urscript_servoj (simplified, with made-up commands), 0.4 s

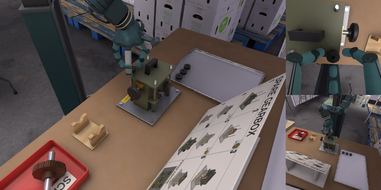R joints 84 14 91 42 -109 91, 186 -358 173, 0 0 -100, -96 -30 0, 46, tips 0 -31 152, 27 16 153, -27 16 152. Torso joints 817. Base. Camera 120 -893 571, 14 69 -70, 98 -19 1
servoj([1.4700, 0.2486, 1.5900, 0.7292, -1.8988, 1.5924])
rq_move(176)
set_thumb([0.000, -0.031, 0.152])
set_index([0.027, 0.016, 0.153])
set_middle([-0.027, 0.016, 0.152])
set_torso([0.817])
set_base([0.000, 0.000, 0.0000])

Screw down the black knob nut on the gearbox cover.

servoj([1.4602, 0.2901, 1.4963, 0.7131, -1.9856, 1.4094])
set_index([0.027, 0.016, 0.152])
set_base([0.000, 0.000, -0.0003])
